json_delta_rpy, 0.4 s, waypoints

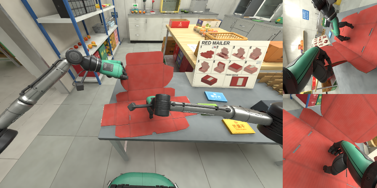R 458 -34 17, 0 0 -100, 100 9 0, 52, tips 15 13 124, 21 79 125, 4 80 125, -12 81 122, -28 84 110. L 568 113 157, 57 -22 -79, 21 97 -12, 0, tips 14 -35 108, 20 -48 106, 6 -45 63, -11 -43 56, -22 -42 51. Base. Head 2 36. Camera 165 2 462, 69 2 -72, 3 -100 -1

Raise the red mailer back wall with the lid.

{"right": {"position": {"x": 0.3, "y": -2.5, "z": -12.3}, "rotation": {"roll": -0.4, "pitch": -0.6, "yaw": -0.2}, "grip": 0.53, "thumb": {"thumb_x": 0.5, "thumb_y": 1.8, "thumb_z": -0.2}, "index": {"index_x": -0.1, "index_y": 1.5, "index_z": 0.2}, "middle": {"middle_x": -0.1, "middle_y": 0.4, "middle_z": 0.1}, "ring": {"ring_x": 0.0, "ring_y": -0.2, "ring_z": 0.0}, "little": {"little_x": -0.1, "little_y": 0.0, "little_z": 0.0}}, "left": {"position": {"x": 38.6, "y": 7.8, "z": -10.4}, "rotation": {"roll": -3.2, "pitch": 1.8, "yaw": 1.4}, "thumb": {"thumb_x": 8.8, "thumb_y": -22.8, "thumb_z": -16.7}, "index": {"index_x": 4.0, "index_y": 15.9, "index_z": -12.1}, "middle": {"middle_x": 0.5, "middle_y": 0.8, "middle_z": -0.1}, "ring": {"ring_x": -0.2, "ring_y": -0.3, "ring_z": 0.0}, "little": {"little_x": 0.7, "little_y": 0.8, "little_z": 0.5}}}
